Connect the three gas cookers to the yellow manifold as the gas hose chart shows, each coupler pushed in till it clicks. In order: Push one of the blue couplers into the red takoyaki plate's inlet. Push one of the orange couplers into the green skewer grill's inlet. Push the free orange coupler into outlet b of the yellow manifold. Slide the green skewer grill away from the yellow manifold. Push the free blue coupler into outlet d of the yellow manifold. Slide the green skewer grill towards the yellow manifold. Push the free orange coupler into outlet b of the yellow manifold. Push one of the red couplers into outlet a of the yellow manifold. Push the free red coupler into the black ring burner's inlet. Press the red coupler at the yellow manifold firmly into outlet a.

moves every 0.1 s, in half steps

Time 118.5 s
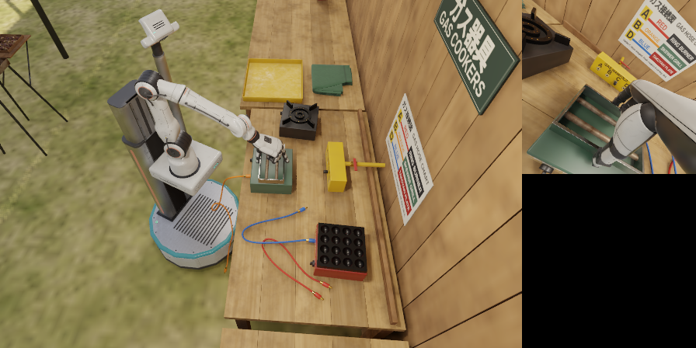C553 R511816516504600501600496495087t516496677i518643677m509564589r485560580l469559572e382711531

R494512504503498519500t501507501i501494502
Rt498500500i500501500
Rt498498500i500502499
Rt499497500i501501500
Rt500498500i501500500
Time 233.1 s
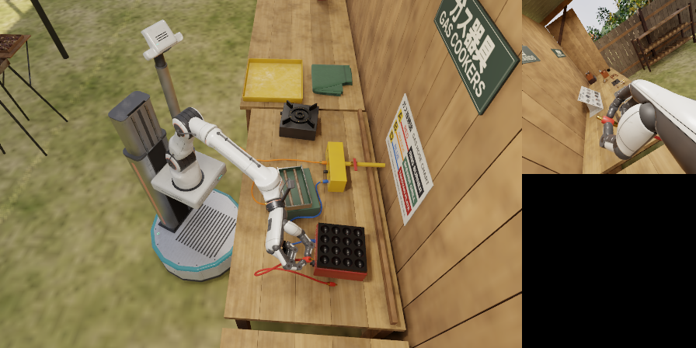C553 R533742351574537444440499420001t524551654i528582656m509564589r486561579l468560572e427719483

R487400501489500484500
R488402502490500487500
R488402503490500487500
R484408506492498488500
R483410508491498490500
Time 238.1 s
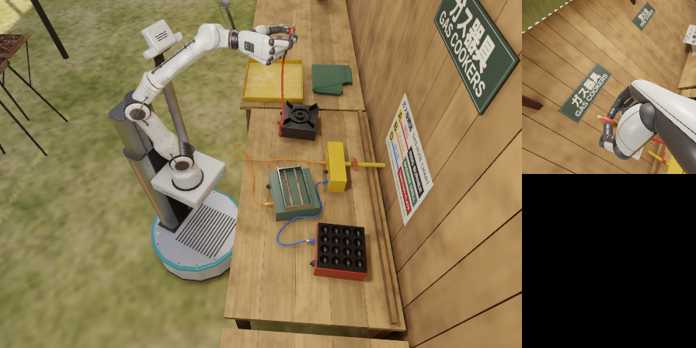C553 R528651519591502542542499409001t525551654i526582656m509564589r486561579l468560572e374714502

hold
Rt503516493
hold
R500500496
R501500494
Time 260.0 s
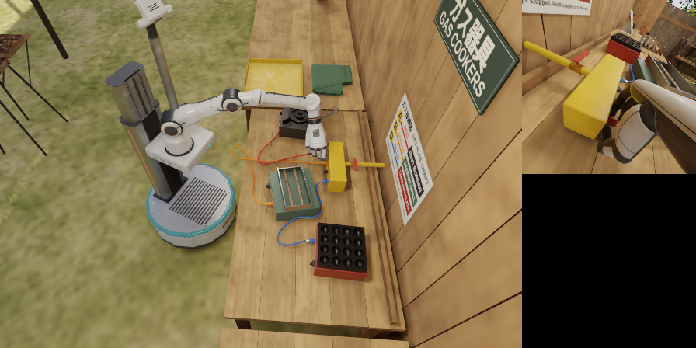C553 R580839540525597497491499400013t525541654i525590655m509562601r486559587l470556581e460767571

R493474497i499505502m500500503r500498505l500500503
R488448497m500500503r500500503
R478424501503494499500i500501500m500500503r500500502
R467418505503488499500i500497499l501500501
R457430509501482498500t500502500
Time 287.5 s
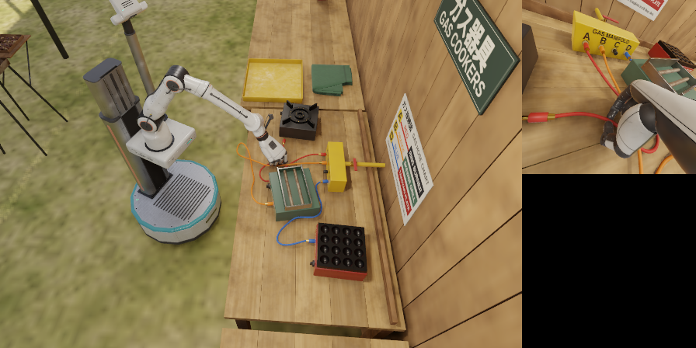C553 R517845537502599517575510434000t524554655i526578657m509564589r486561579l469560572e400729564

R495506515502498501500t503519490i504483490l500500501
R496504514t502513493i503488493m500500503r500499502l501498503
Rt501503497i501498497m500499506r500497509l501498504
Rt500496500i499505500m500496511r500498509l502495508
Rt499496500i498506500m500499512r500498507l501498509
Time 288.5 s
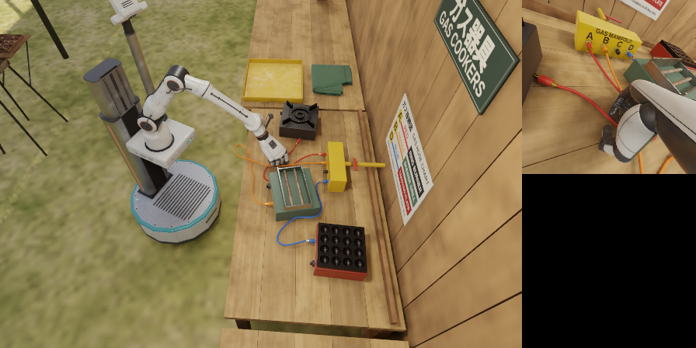C553 R517846539502599517575510435009t524545654i525589656m509561605r486557596l469556584e400729565

R503496499t500491500i498514500
R502476501t499486503i497520501
R498454504t500498500i499507500
R500442509503494499500t500498499i500498500r500500498
R506444516505488498500i501493500r500500497
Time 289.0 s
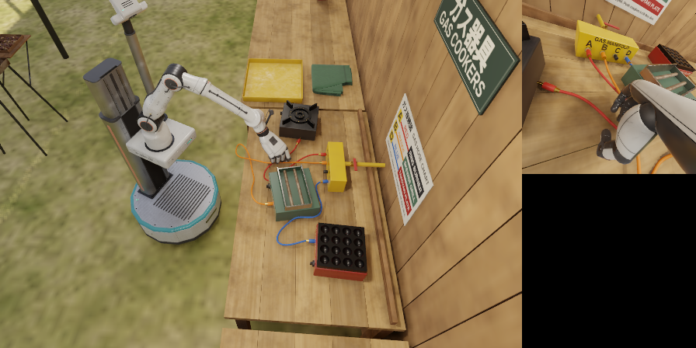C553 R518838540502598518576510436025t524536655i523603656m508562607r486557598l469556584e398727565

R511462524509480495500i501495500m500500499r500500497
R513482534511474494500t500502500r500500497
R514494539513470495500t500501500
R515492541516468494500t500505499i500496498m501499498r500500498l501500499
R516490539517468492500t500501500i500498500m500499500r499500500l501499500
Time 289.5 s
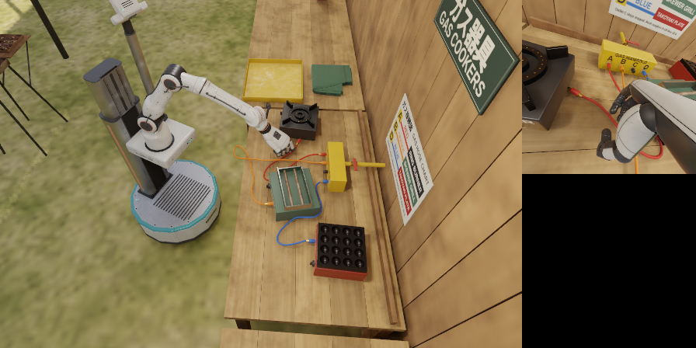C553 R522833550500596527590512458022t524537654i524598656m509562605r486557594l470556584e398727564

R514490539517468492500t500503501i500496501r500500501
R513492534514472493500t500502501i500496501m500500501r500500501l500500501
R511492529512478492500t501503500i501495500
R511494524511480494500t501503500i501495500
R507496518511484496500
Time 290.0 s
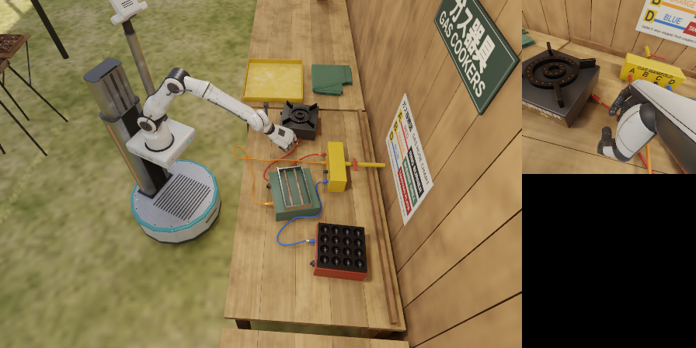C553 R526831559497593536598510481015t524540655i525592657m509561605r486557594l470556585e402730562

R504498511t500502500i500498500
Rt500500499i500497499m500500499r500500499l500500499
Rt500503498i501494497m500500496r500500496l500500497
Rt500499500i500499500m500501500r500500499l501500500
R500496500t500501501i500502501r500500501l501500501
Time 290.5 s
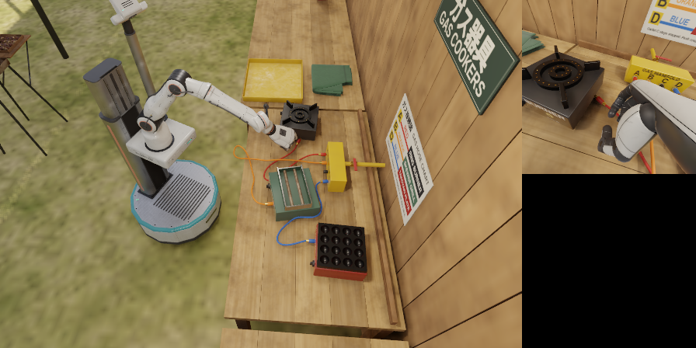C553 R527831561497592539599510486009t525543653i525587655m509561603r486557592l470556583e403731561

R512496498503508499500i499503501
R525496498503516499500m500500501
R537498494505522498500
R544498495505524498500
R542498494505524498500
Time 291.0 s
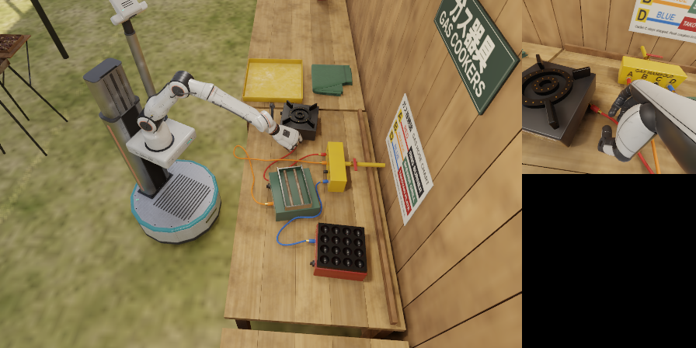C553 R536831560503590543595510472011t525544655i525590656m509562605r486557594l470556584e406734561

R537496496503522497500
R530498496503520497500
R523496497503516497500
R512498498
hold
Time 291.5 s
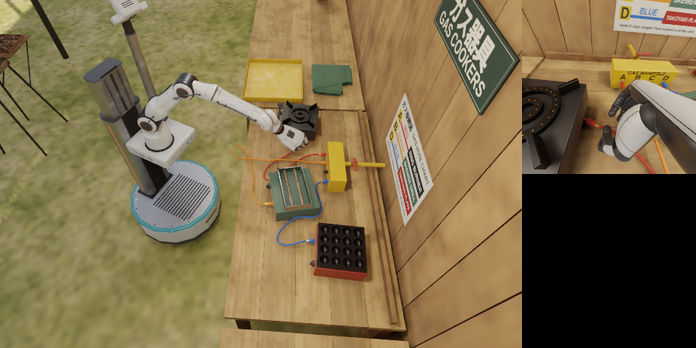C553 R544831559511589545590510458011t525544655i525590656m509562605r486557594l470556584e410737562

hold
hold
hold
R508510517498502499500
R520524535
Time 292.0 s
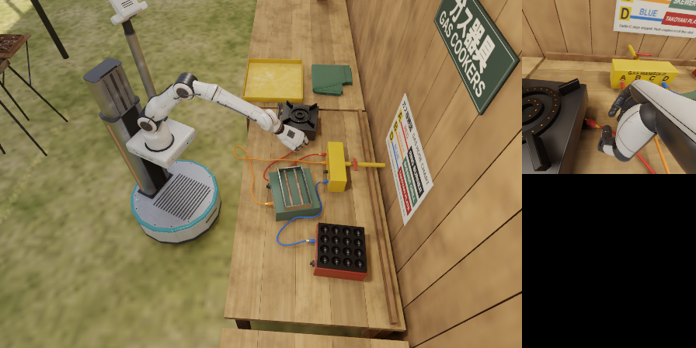C553 R545832561512589544590510457011t525544655i525590656m509562605r486557594l470556584e410738563

R525534548500502500500
R523534543500504500500
R515532531
R505532518
R500528504
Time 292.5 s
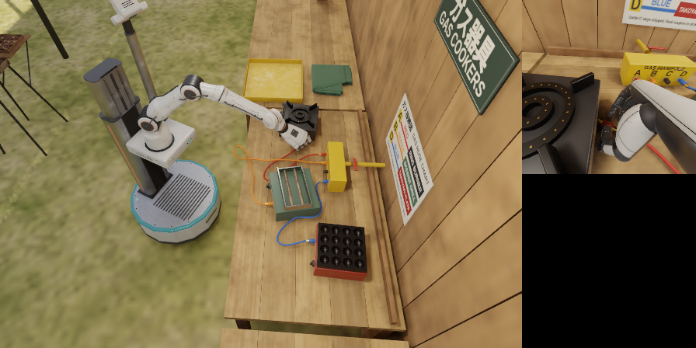C553 R550842570512589544589510456011t525544655i525590656m509562605r486557594l470556584e416743566

R498524499
R498518499
R498512499
R498506499
hold
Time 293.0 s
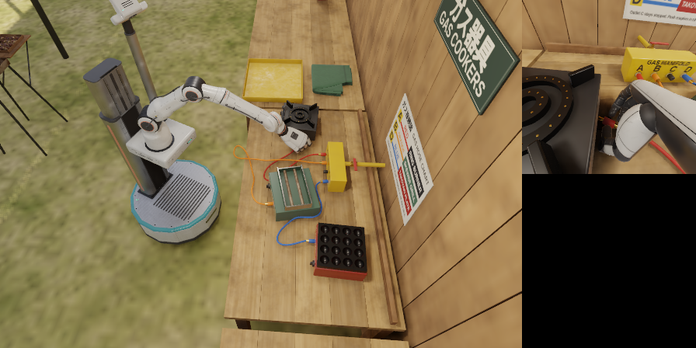C553 R550846570512589544589509456010t525544655i525589656m509562605r486557594l470556584e417745566

Ri500501501
R496502500t500503500i500499501
Rt499505500i500496501
hold
Rt500503500i501496500
Rt500503500i500495500
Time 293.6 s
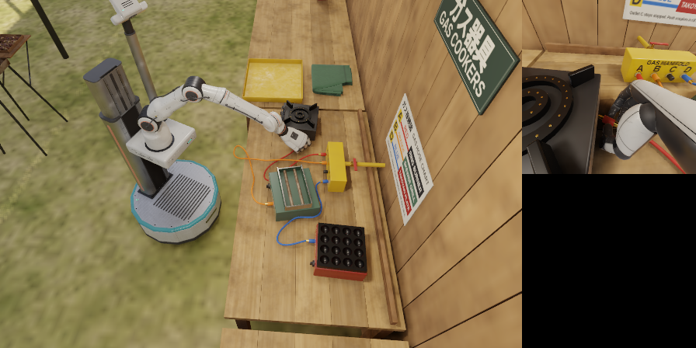C553 R550846570513589544589509456004t524548655i525585656m509562605r486557594l470556584e417745566

Rt500498500i500499500
Rt501505497i501494497m500500498r500500498l500500498
Rt502512494i502488494m500499495r500500496l500500496
Rt502517492i503485492r500500496l501500496
Rm500500495r500500496l501501496
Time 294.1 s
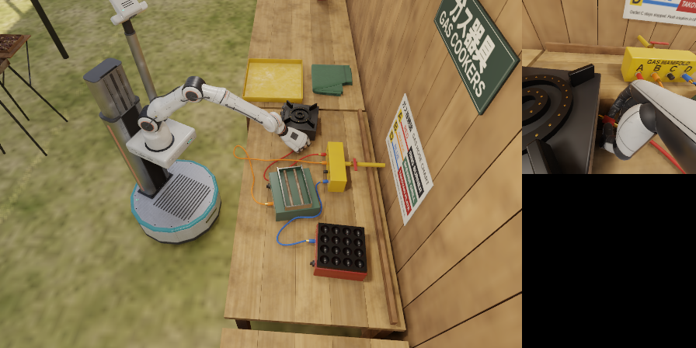C553 R550846570512589544589510456001t524550654i526582655m509561601r486557590l470556581e417745566

Rt502517492i503484493m500500495r500500496l501501496
Rr500501496
Rm500500496r500501496l500501497
Rm500500496r500501496l500501497
hold
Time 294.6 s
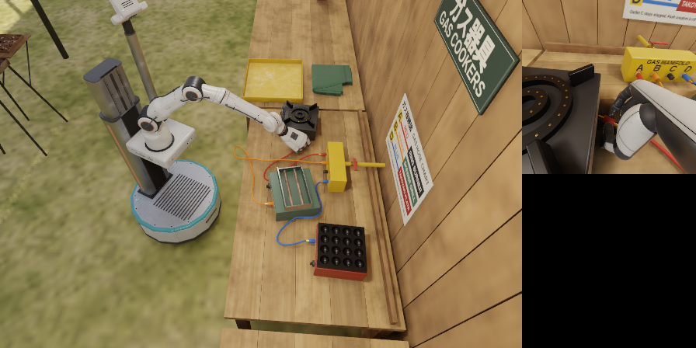C553 R550846570512589544589510455000t524550654i526582656m509561594r486558584l470558576e417745566

R496498500m500501496r499501497l500501497
R483482493
R468468484499498502500m500502498r499502498l500501498
R447462486500498504500t503515493i502486492m500502498r500502498l500501499
R426470494500496509500t503517492i503484491
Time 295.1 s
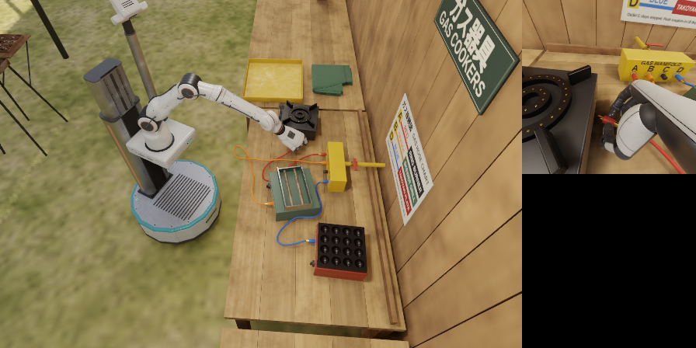C553 R544842568511589544589511456001t524550654i526582656m509564589r486559580l469559572e412739566

R410476500500494511500t503515493i503486492r500502499
R404478504499494513500t503517492i503484491
R400478515501498513500
R404480530499506513500
R419486545498516510500i503485492
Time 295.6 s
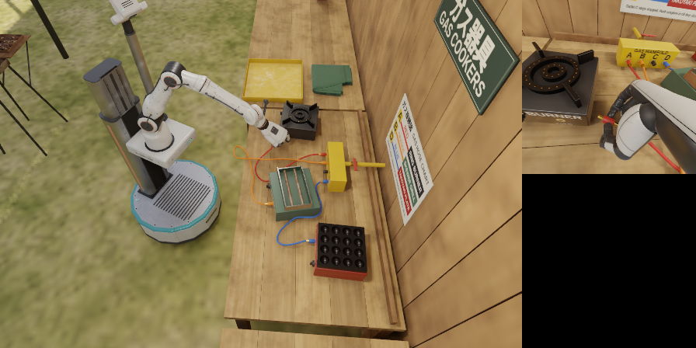C553 R518836572503590543588519456002t524550654i526582656m509564589r486561579l469560572e395724569

R434490556499522508500
R450496555497524507500
R461496549496526505500
R471496546497526503500
R480496541497528503500
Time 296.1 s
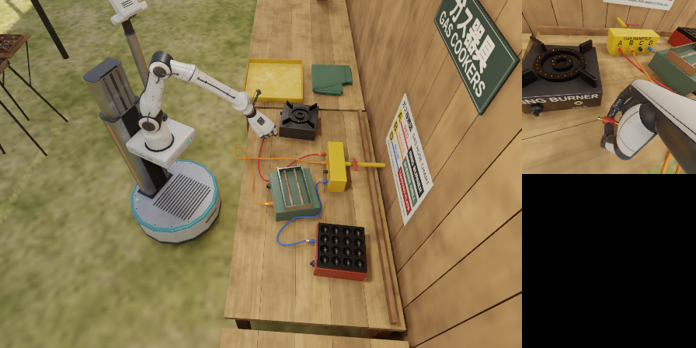C553 R505835585510591540574520436001t522551653i526582656m509564588r486561579l469560572e383718576

R489496535493530501500
R496498529491532500500
R502498525492534499500
R504500521493536497500
R505500519491536496500
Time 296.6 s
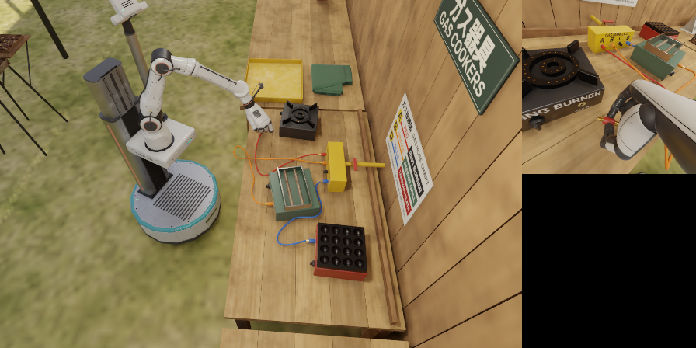C553 R504836592521593529551515415001t522551654i526582656m509564588r486561579l469560572e383718583

R505500519490536498500
R504502521492536499500
R506502522493536497500
R506502522491538496500
R504502521490538498500
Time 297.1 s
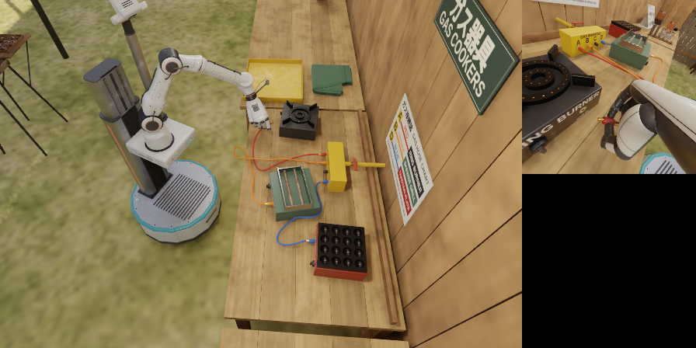C553 R506836597532594512519507402001t522551654i526582656m509564588r486561579l469560572e391723591

R505502519492536499500t506516492
R505502519492534499500
R503502519494530498500
R502502516494524498500
R504500511496520498500
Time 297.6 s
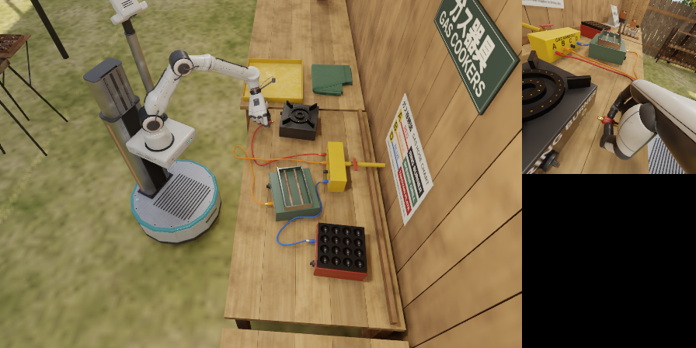C553 R507837601535594496490500401001t524550654i526582656m509564588r486561579l469560572e400732599

R503500508498514499500t504514494i502486493
Ri503487493
Rt504511495i502489494r499501499
R496498498500500500500t504513495i503488493
Rt503514494i502486492
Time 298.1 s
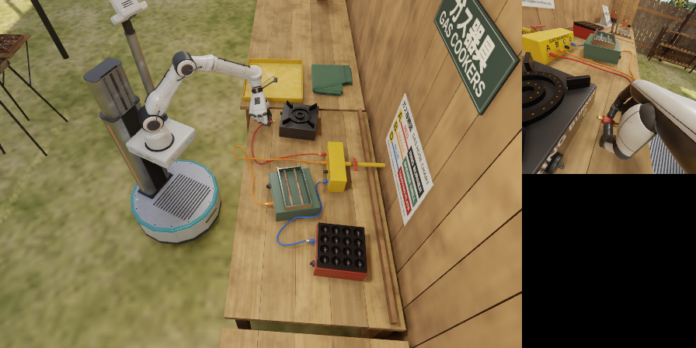C553 R508837602535593493484498401002t525550654i526582656m509564588r485562579l469560572e402734601

Rt504516493i503484491
hold
hold
Ri502484490
hold
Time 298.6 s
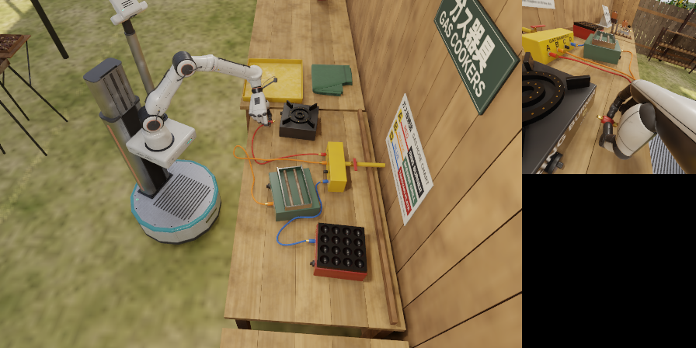C553 R508837602535593493484498401001t526551654i527582657m509564588r485562579l469560572e402734601

hold
R498498499500502500500
hold
hold
hold
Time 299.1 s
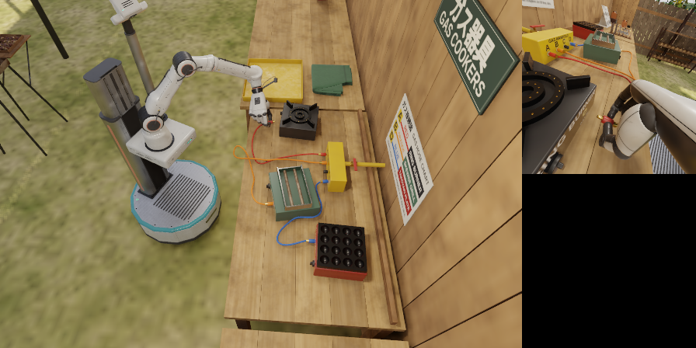C553 R508837602535593492483498401001t526551654i526582656m509564588r485562579l469560572e403735601

hold
hold
hold
hold
hold
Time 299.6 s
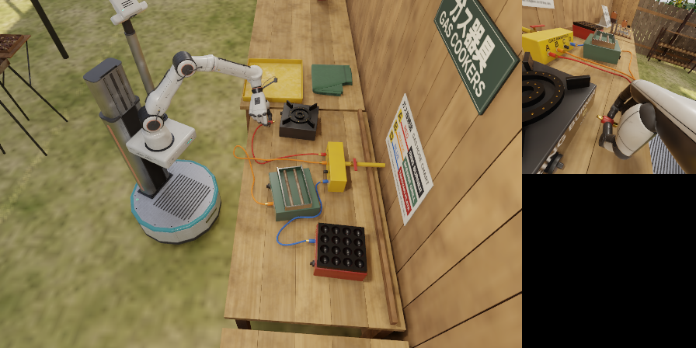C553 R508837602535593492483498401001t526551654i526582656m509564588r485562579l469560572e403735601

hold
Rt501515493
hold
hold
hold
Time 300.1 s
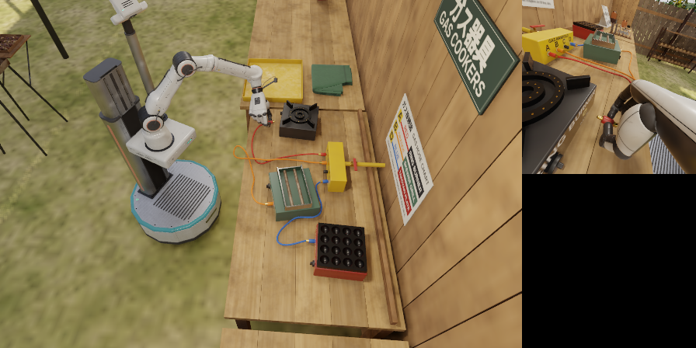C553 R508837602535593492483498401001t525551654i526582656m509564588r485562579l469560572e403735601

hold
hold
hold
hold
hold
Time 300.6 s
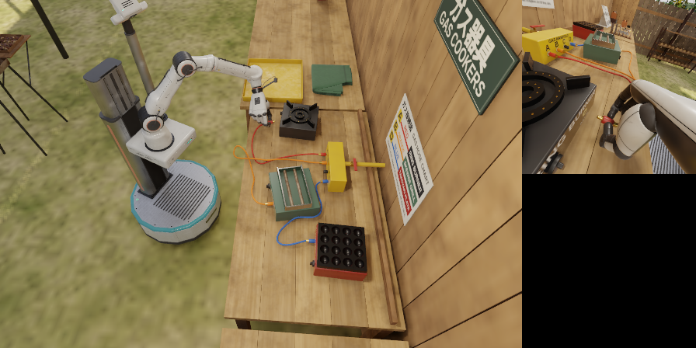C553 R508837602535593492483498401001t525551654i526582656m509564588r485562579l469560572e403735601

hold
hold
hold
hold
hold
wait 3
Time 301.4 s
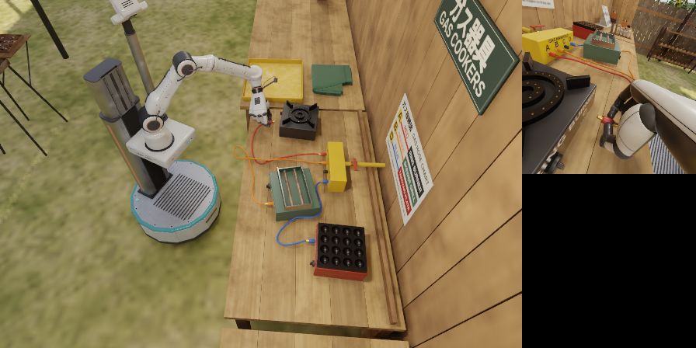C553 R508837602535593492483498401001t525551654i526582656m509564588r485562579l469560572e403735601

hold
hold
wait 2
Ri504483489
hold
hold
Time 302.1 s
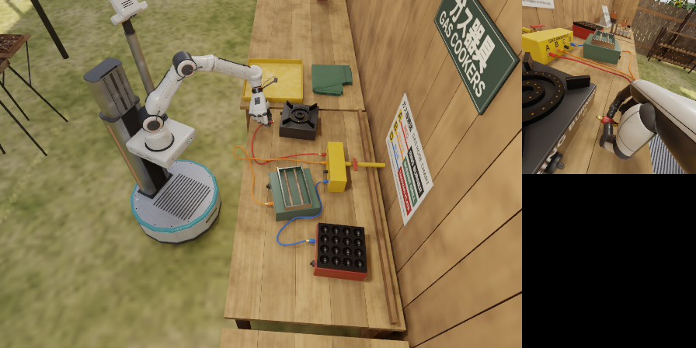C553 R508837602535593492483498401001t525551654i528582656m509564588r485562579l469560572e403735601

hold
hold
hold
hold
hold
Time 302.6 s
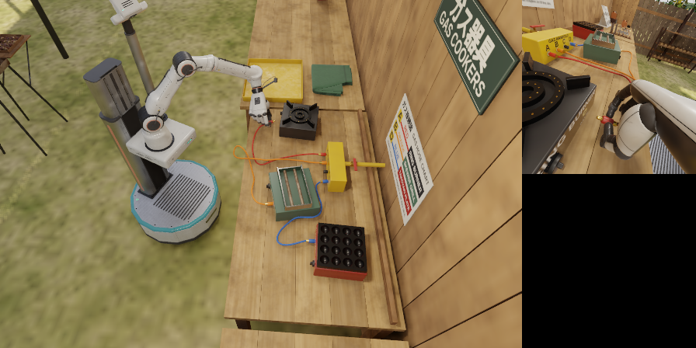C553 R508837602535593492483498401001t524551654i529582656m509564588r485562579l469560572e403735601

hold
hold
Rt505515493
hold
hold
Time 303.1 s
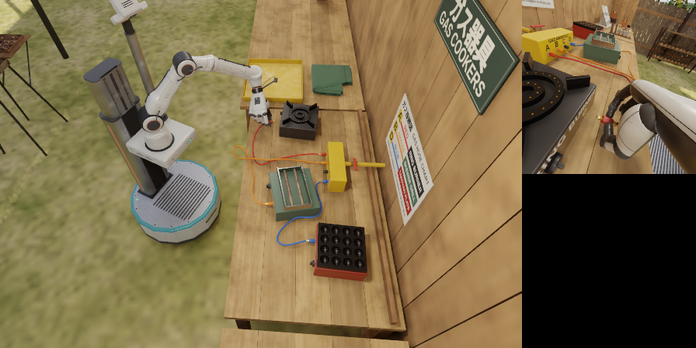C553 R508837602535593492483498401001t524551654i529582656m509564588r485562579l469560572e403735601

hold
hold
hold
hold
hold
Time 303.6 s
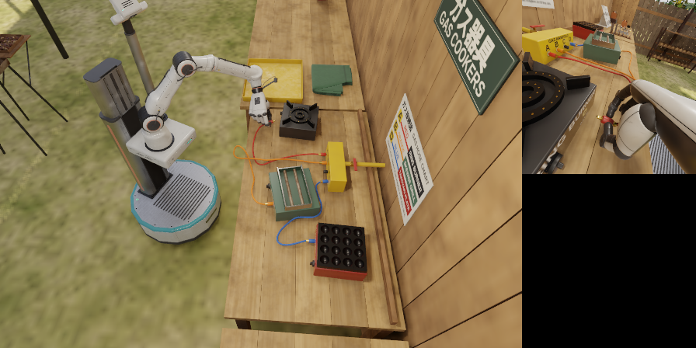C553 R508837602535593492483498401001t525551654i529582656m509564588r485562579l469560572e403735601

hold
hold
hold
hold
hold
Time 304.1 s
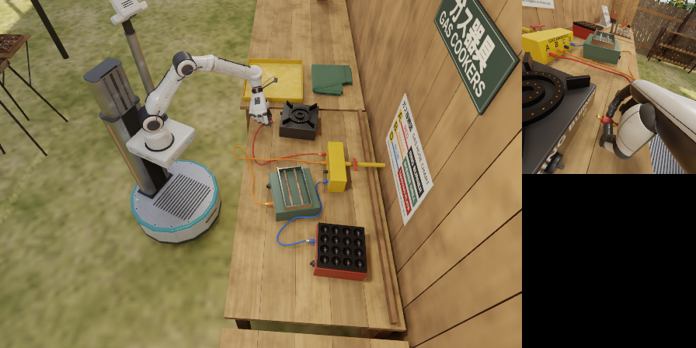C553 R508837602535593492483498401001t525551654i529582656m509564588r485562579l469560572e403735601

hold
Rt505515494i500483489
hold
hold
Ri503484490
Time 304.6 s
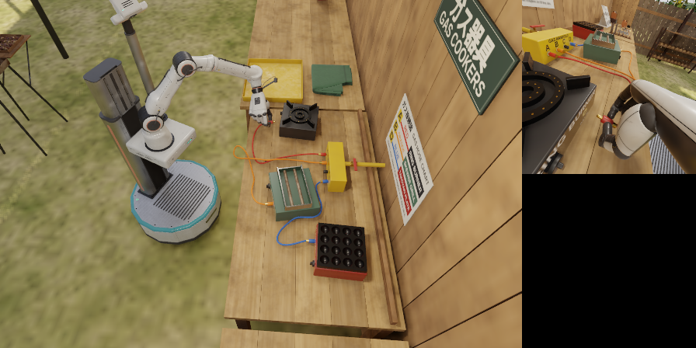C553 R508837602535593492483498401001t526550654i526582656m509564588r485562579l469560572e403735601

hold
hold
hold
hold
hold
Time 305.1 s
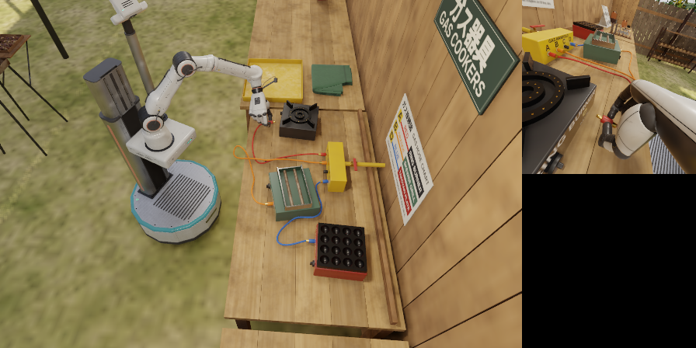C553 R508837602535593492483498401001t527550654i526582656m509564588r485562579l469560572e403735601

hold
hold
hold
hold
hold
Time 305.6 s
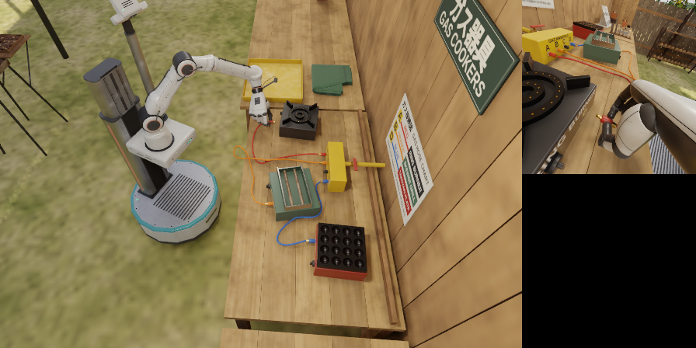C553 R508837602535593492483498401001t528551654i526582656m509564588r485562579l469560572e403735601

Rt501515493
hold
hold
R498496499503502508500
R498496499504504515500
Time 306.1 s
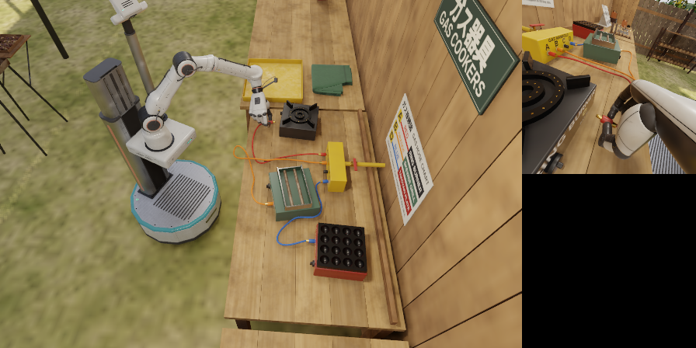C553 R508837602533594493483499401001t527551654i526582656m509564588r485562579l469560572e403735601

R499498497505504518500
R501498498504504517500
R501498498504504517500
R501500498505504518500
R499500497505506518500t501513494i503485491
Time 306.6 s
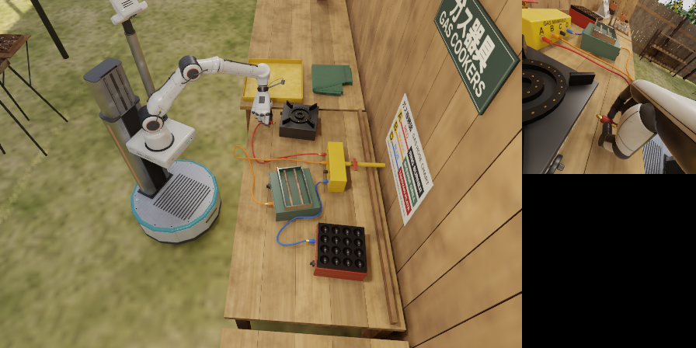C553 R508837602516599496480499402001t527551654i526582656m509564588r485562579l469560572e409741601

R499498497504504517500t501514494
R499498497504504517500t501515493i504484490
R499498497505504513500
R499500497503502508500
hold
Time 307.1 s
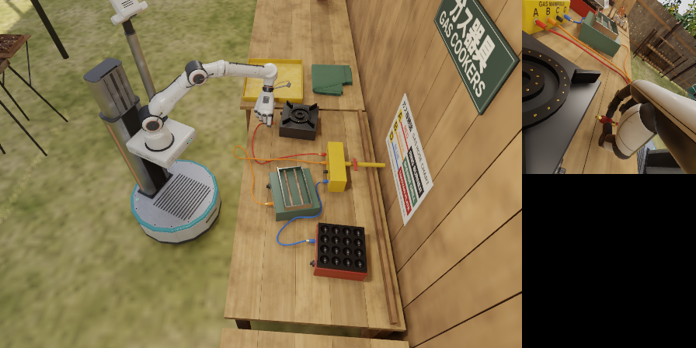C553 R507837601503600499477500403001t526551654i530582656m509564588r485562579l469560572e415748601

hold
hold
Ri499483489
hold
hold
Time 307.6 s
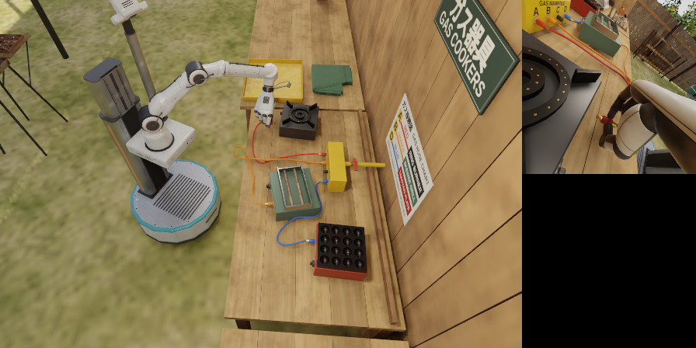C553 R507837601502600499477500403001t525551654i526582656m509564588r485562579l469560572e415748601

R512498492
R526498485
R526500485
R521498492
R511496496
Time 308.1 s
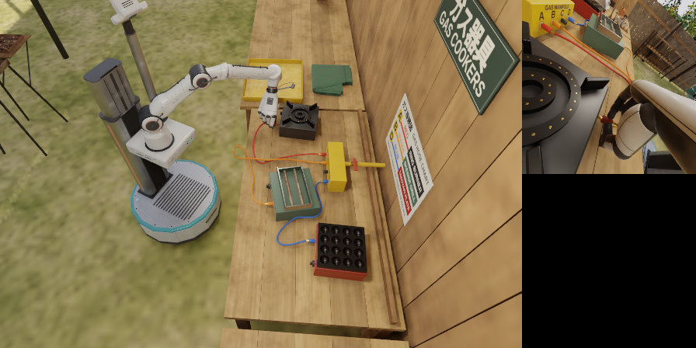C553 R513838599502600499477500403001t526551654i526582656m509564588r485562579l469560572e419753600

hold
R498498499
R498498499
hold
hold
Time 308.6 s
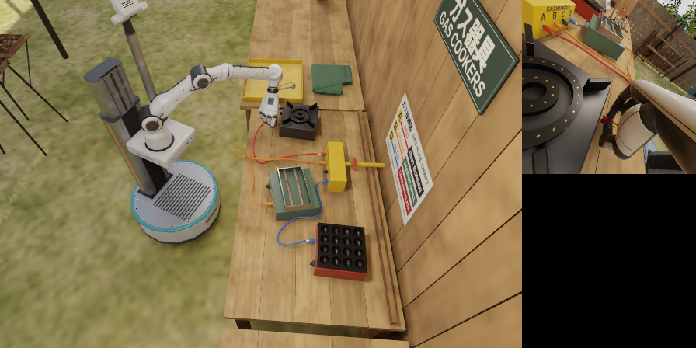C553 R514838599502600499477500403001t526551654i526582656m509564588r485562579l469560572e420754600

hold
hold
hold
R500496500
R504494500
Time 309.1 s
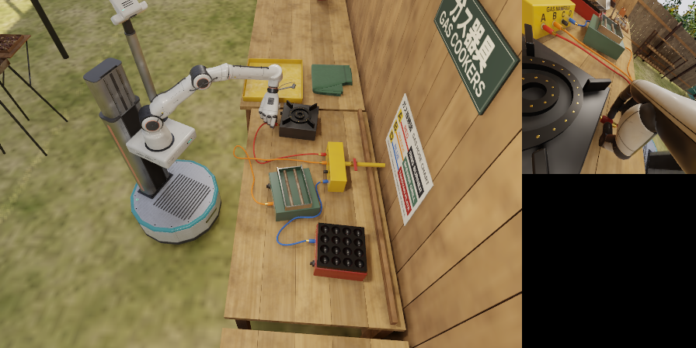C553 R514837599503600499477500403001t526551654i526582656m509564588r485562579l469560572e420754600

R506494501
R507496499
hold
hold
hold
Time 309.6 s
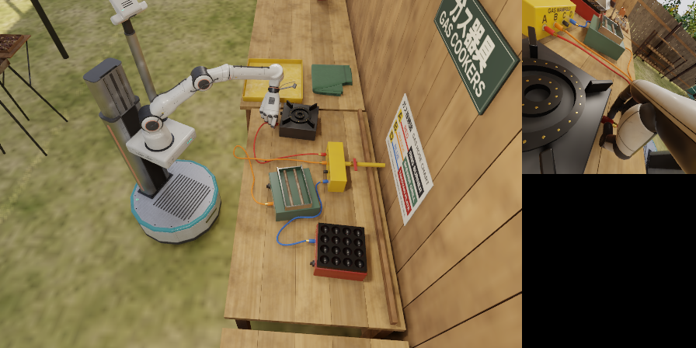C553 R515837599502600499477500403001t525551654i526582656m509564588r485562579l469560572e421756601

R496496498
R491494500
R490492502
hold
R500496500
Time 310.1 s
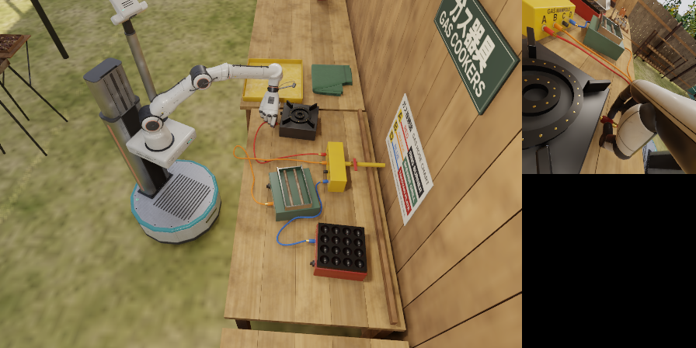C553 R514836600503600499477500403001t525551654i526582656m509564588r485562579l469560572e420754601

R505496498
R505498498
R503498497
R503496497
hold
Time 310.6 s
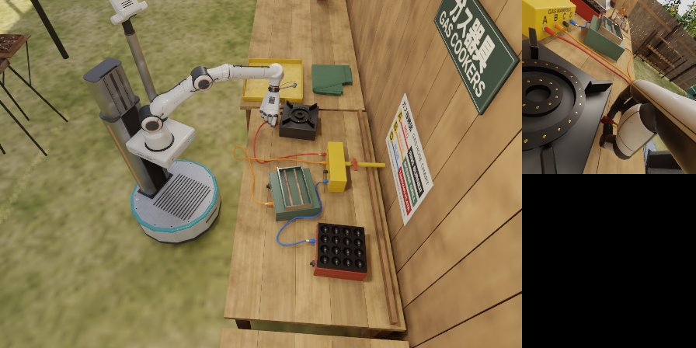C553 R515836600502600499477500403001t525551654i526582656m509564588r485562579l469560572e421756601

hold
R495500496
R489504495
R488504497
R494500498
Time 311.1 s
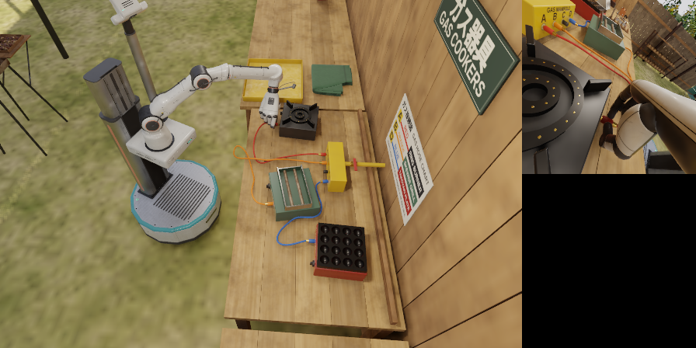C553 R514838599503600499477500403001t525551654i526582656m509564588r485562579l469560572e420754600

R501498498
R505498498
R505498498
R505496498
hold
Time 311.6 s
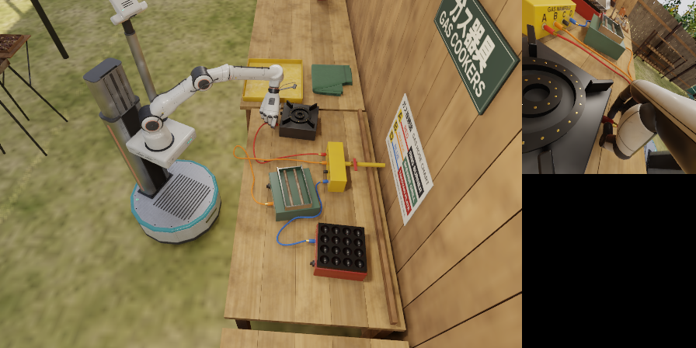C553 R515838599502600499477500403001t525551654i526582656m509564588r485562579l469560572e421756601

hold
hold
R497492501
R492488503
R491488505
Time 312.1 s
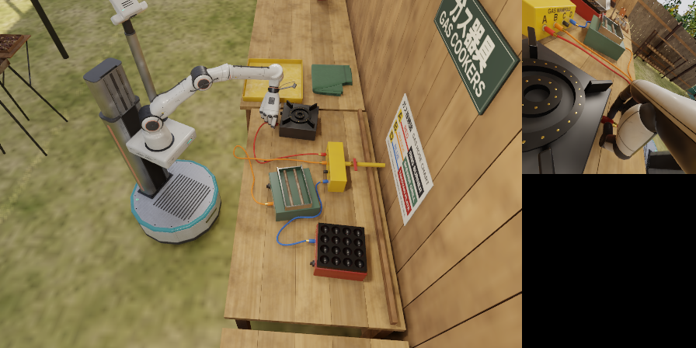C553 R515837599503600499477500403001t525551654i526582656m509564588r485562579l469560572e420754601

R494492504
R500496500
R503498499
R503498497
R503496497
